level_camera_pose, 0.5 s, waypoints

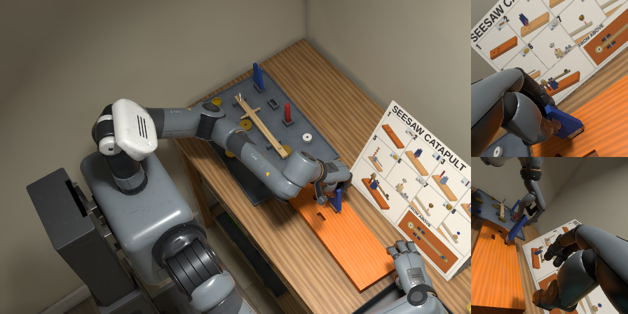R 258 1410 580, -6 87 50, -10 -50 86, 49, tips 17 14 124, 27 80 125, 6 80 124, -16 81 121. L 132 1428 812, 0 100 0, -87 0 -49, 6, tips 17 -35 123, 24 -57 124, 6 -57 124, -13 -42 57. Camera 1562, -9 83 55, 99 11 0
R564852395494587550490450586049t500500500i500500500m500500500r500500500 L533857453500600500413500451006t500500500i500500500m500500500r500500500

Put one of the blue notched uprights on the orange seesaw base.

R564852395494587549491450586050i500501500 L533859453500600500413500451000t504470485i499517492m500514492r500499500
